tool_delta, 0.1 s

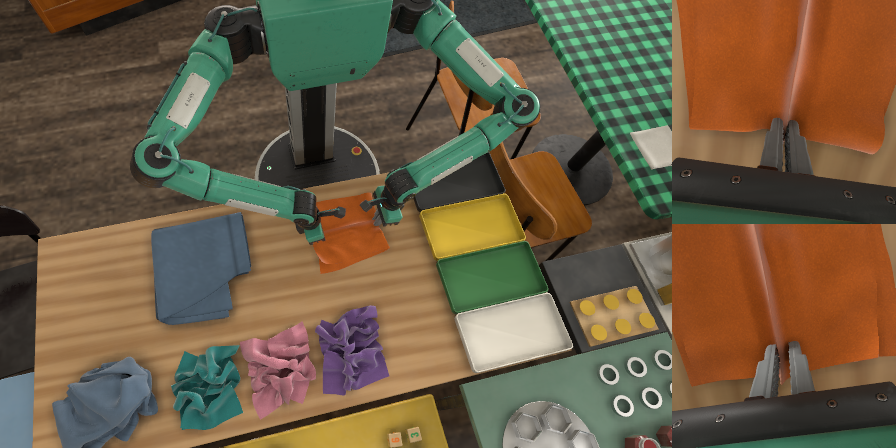R -9 1277 538, 21 98 5, 25 0 -97, 12. L 170 1278 587, -21 98 -5, -25 0 97, 4. Base. Camera 1293, 3 91 41, 100 -3 0

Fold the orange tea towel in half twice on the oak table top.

R499500503500500500499 L499500505500500500499 B500500500
